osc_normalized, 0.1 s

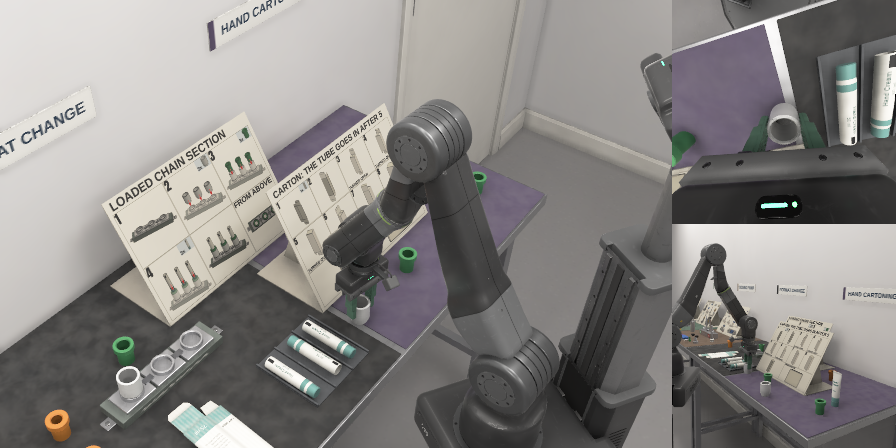R 183 -368 41, 0 0 -100, 93 37 0, 42. Base. Camera 669 663 1307, -28 -69 -67, -93 37 2

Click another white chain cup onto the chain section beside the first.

[0.005, 0.003, 0.061, 0.000, 0.000, 0.000, 0.42, 0.000, 0.000, 0.000]
